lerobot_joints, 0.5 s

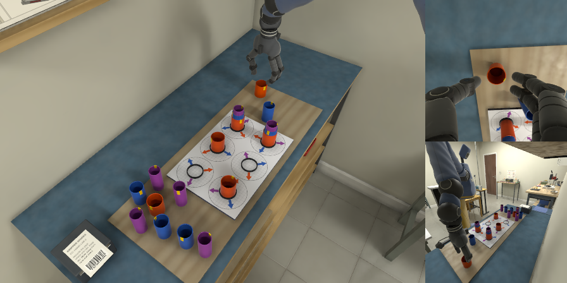R joints -3 122 -67 79 -23 42 -43, 245 -1099 114, 0 0 -100, -64 77 0, 62, tips 0 -43 177, 15 42 178, -15 41 178. Torso joints 706. Camera 583 -109 887, -9 -65 -76, -99 13 0
{"j1.pos": -3.0, "j2.pos": 122.2, "j3.pos": -66.5, "j4.pos": 79.1, "j5.pos": -23.1, "j6.pos": 41.9, "j7.pos": -43.1, "grip.pos": 40, "thumb_x.pos": 0.0, "thumb_y.pos": -42.6, "thumb_z.pos": 176.6, "index_x.pos": 15.2, "index_y.pos": 41.7, "index_z.pos": 178.0, "middle_x.pos": -15.2, "middle_y.pos": 41.2, "middle_z.pos": 177.8, "t1.pos": 705.6}

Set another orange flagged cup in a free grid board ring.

{"j1.pos": -3.7, "j2.pos": 120.4, "j3.pos": -66.0, "j4.pos": 78.6, "j5.pos": -22.9, "j6.pos": 40.3, "j7.pos": -43.0, "grip.pos": 41, "thumb_x.pos": 0.0, "thumb_y.pos": -42.6, "thumb_z.pos": 176.5, "index_x.pos": 15.2, "index_y.pos": 41.5, "index_z.pos": 177.6, "middle_x.pos": -15.2, "middle_y.pos": 40.9, "middle_z.pos": 177.8, "t1.pos": 705.6}
